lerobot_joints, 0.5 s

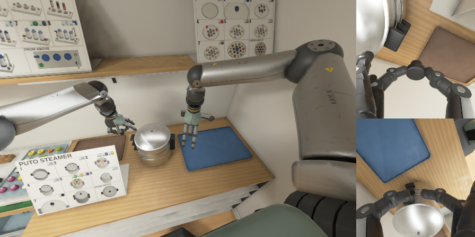R joints 119 38 -120 107 -73 18 6, 522 -219 293, 0 0 -100, -86 52 0, 15, tips 0 -17 129, 23 101 131, 0 16 131, -23 100 131. L joints 97 20 -106 66 -72 2 59, 702 158 233, 22 1 -98, -20 98 -4, 26, tips 0 24 144, 23 -78 145, 0 -21 145, -23 -79 145. Torso joints 888. Base. Head -17 41. Camera 137 -25 762, 72 -22 -66, -30 -96 0
{"right_j1.pos": 119.1, "right_j2.pos": 38.0, "right_j3.pos": -120.1, "right_j4.pos": 106.5, "right_j5.pos": -72.6, "right_j6.pos": 18.4, "right_j7.pos": 6.4, "right_grip.pos": 12, "right_thumb_x.pos": 0.0, "right_thumb_y.pos": -17.3, "right_thumb_z.pos": 128.9, "right_index_x.pos": 23.0, "right_index_y.pos": 100.7, "right_index_z.pos": 130.9, "right_middle_x.pos": 0.0, "right_middle_y.pos": 15.6, "right_middle_z.pos": 130.7, "right_ring_x.pos": -23.0, "right_ring_y.pos": 100.3, "right_ring_z.pos": 131.3, "left_j1.pos": 97.4, "left_j2.pos": 19.8, "left_j3.pos": -106.0, "left_j4.pos": 65.8, "left_j5.pos": -72.0, "left_j6.pos": 2.3, "left_j7.pos": 58.9, "left_grip.pos": 21, "left_thumb_x.pos": 0.0, "left_thumb_y.pos": 23.6, "left_thumb_z.pos": 143.9, "left_index_x.pos": 23.0, "left_index_y.pos": -77.9, "left_index_z.pos": 145.3, "left_middle_x.pos": 0.0, "left_middle_y.pos": -20.6, "left_middle_z.pos": 145.5, "left_ring_x.pos": -23.0, "left_ring_y.pos": -78.8, "left_ring_z.pos": 144.9, "t1.pos": 888.1, "forward.pos": 0.0, "left.pos": 0.0, "turn_left.pos": 0.0, "pan.pos": -17.2, "tilt.pos": 41.3}

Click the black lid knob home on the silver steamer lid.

{"right_j1.pos": 119.1, "right_j2.pos": 37.9, "right_j3.pos": -120.1, "right_j4.pos": 106.4, "right_j5.pos": -72.6, "right_j6.pos": 18.4, "right_j7.pos": 6.4, "right_grip.pos": 12, "right_thumb_x.pos": 0.0, "right_thumb_y.pos": -17.3, "right_thumb_z.pos": 128.7, "right_index_x.pos": 23.0, "right_index_y.pos": 103.4, "right_index_z.pos": 128.3, "right_middle_x.pos": 0.0, "right_middle_y.pos": 15.8, "right_middle_z.pos": 130.7, "right_ring_x.pos": -23.0, "right_ring_y.pos": 103.4, "right_ring_z.pos": 128.2, "left_j1.pos": 102.4, "left_j2.pos": 13.9, "left_j3.pos": -109.3, "left_j4.pos": 69.6, "left_j5.pos": -71.7, "left_j6.pos": 6.1, "left_j7.pos": 67.5, "left_grip.pos": 9, "left_thumb_x.pos": 0.0, "left_thumb_y.pos": -3.8, "left_thumb_z.pos": 131.4, "left_index_x.pos": 23.0, "left_index_y.pos": -78.0, "left_index_z.pos": 145.2, "left_middle_x.pos": 0.0, "left_middle_y.pos": 20.2, "left_middle_z.pos": 122.6, "left_ring_x.pos": -23.0, "left_ring_y.pos": -78.8, "left_ring_z.pos": 144.9, "t1.pos": 888.3, "forward.pos": 0.0, "left.pos": 0.0, "turn_left.pos": 0.0, "pan.pos": -17.2, "tilt.pos": 41.3}
